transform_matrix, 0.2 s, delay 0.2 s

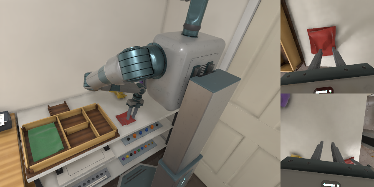R 571 -301 108, -22 13 -97, -91 33 25, 34. L 371 -9 21, 0 20 -98, -1 -98 -20, 42. Base. Camera -319 550 855, 62 -56 -56, -60 -79 12
right matrix: -0.348 -0.911 -0.223 0.571 -0.937 0.326 0.129 -0.301 -0.045 0.254 -0.966 0.108; gripper: 0.034
left matrix: 1.000 -0.011 0.003 0.371 -0.011 -0.980 0.200 -0.009 0.000 -0.200 -0.980 0.021; gripper: 0.042
base: 0.000 0.000 0.000

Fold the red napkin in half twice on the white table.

right matrix: -0.348 -0.911 -0.223 0.571 -0.937 0.326 0.130 -0.301 -0.045 0.254 -0.966 0.108
left matrix: 1.000 -0.003 0.000 0.370 -0.003 -0.986 0.166 -0.007 0.000 -0.166 -0.986 0.035
